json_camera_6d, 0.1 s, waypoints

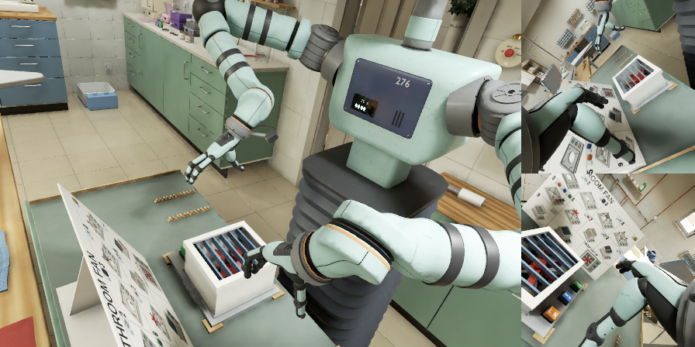R -105 11 822, -14 86 50, -80 20 -56, 81, tips 13 -31 89, 18 110 90, 4 111 91. L 22 175 515, -14 85 51, 71 44 -55, 81, tips 13 10 103, 18 -89 104, 3 -90 105. Base. Camera 1512, 14 -85 -51
{"right": {"position": [-0.105, 0.011, 0.822], "rotation": [0.582, 0.475, -0.660, -0.802, 0.197, -0.565], "gripper": 0.081, "thumb": [0.013, -0.031, 0.089], "index": [0.018, 0.110, 0.090], "middle": [0.004, 0.111, 0.091]}, "left": {"position": [0.022, 0.175, 0.515], "rotation": [0.690, -0.288, 0.664, 0.711, 0.442, -0.546], "gripper": 0.081, "thumb": [0.013, 0.010, 0.103], "index": [0.018, -0.089, 0.104], "middle": [0.003, -0.090, 0.105]}, "base": [0.000, 0.000, 0.000]}

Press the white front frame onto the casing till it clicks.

{"right": {"position": [-0.113, -0.009, 0.839], "rotation": [0.591, 0.479, -0.649, -0.795, 0.207, -0.571], "gripper": 0.081, "thumb": [0.013, -0.031, 0.089], "index": [0.018, 0.110, 0.090], "middle": [0.003, 0.110, 0.091]}, "left": {"position": [0.023, 0.176, 0.515], "rotation": [0.679, -0.293, 0.673, 0.722, 0.438, -0.536], "gripper": 0.081, "thumb": [0.013, 0.010, 0.103], "index": [0.018, -0.089, 0.104], "middle": [0.003, -0.090, 0.105]}, "base": [0.000, 0.000, 0.000]}
